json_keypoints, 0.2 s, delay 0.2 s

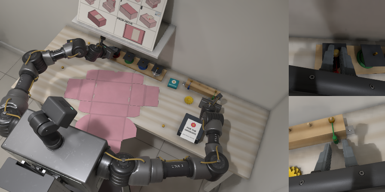R 675 -528 809, 76 -6 -64, -8 -100 0, 25. L 765 118 853, 77 -22 -60, -27 -96 0, 14. Camera -146 -412 2138, 46 16 -87, 38 -93 3
{"right": {"points": [582.9, -521.2, 886.0, 676.2, -505.7, 808.8, 672.8, -550.1, 808.7]}, "left": {"points": [672.6, 144.1, 925.0, 760.3, 101.5, 853.0, 769.7, 134.2, 853.0]}}

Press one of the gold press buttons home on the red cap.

{"right": {"points": [582.9, -521.1, 886.2, 676.2, -505.6, 809.0, 672.8, -550.0, 808.9]}, "left": {"points": [672.4, 144.8, 927.9, 761.8, 108.8, 855.8, 767.4, 128.3, 855.8]}}
